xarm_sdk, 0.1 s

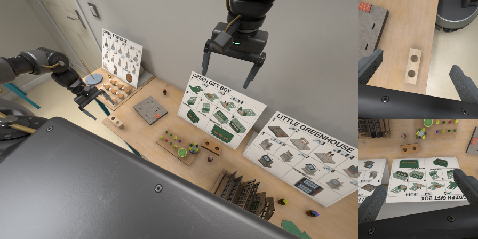R 454 49 514, 0 0 -100, 0 100 0, 110. L 338 578 193, 1 -46 -89, -96 25 -14, 110. Base. Head 25 57. Camera 113 31 781, 49 23 -84, 43 -90 0
right.set_servo_cartesian([454.2, 48.9, 514.3, -180.0, 0.0, -180.0])
right.set_gripper_position(850)
left.set_servo_cartesian([338.4, 578.3, 193.1, -170.9, -25.9, -108.7])
left.set_gripper_position(850)
base.move(0.0, 0.0, 0.0)
head.move(25.4, 57.3)

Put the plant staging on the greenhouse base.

right.set_servo_cartesian([454.2, 48.4, 514.5, -180.0, 0.0, -180.0])
left.set_servo_cartesian([346.3, 579.3, 175.4, -175.3, -24.9, -105.8])
base.move(0.1, 0.0, 0.0)
